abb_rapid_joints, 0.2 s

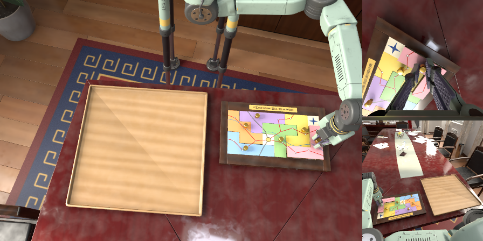R joints -88 103 95 86 77 86 -115, 630 406 56, 0 0 -100, 88 47 0, 14. Torso joints 580. Base. Camera 958 -45 1050, -36 -1 -93, -3 100 0
MoveAbsJ [-88.0,103.2,94.9,85.6,76.5,86.3,-114.8], vmax, fine, tool0;
g_MoveTo 13.8;
Set_torso [580.0];
Set_base [0.0,0.0,0.0];

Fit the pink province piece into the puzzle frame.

MoveAbsJ [-88.0,103.0,95.1,85.5,76.7,86.2,-114.7], vmax, fine, tool0;
g_MoveTo 7.8;
Set_base [-0.1,0.0,0.0];
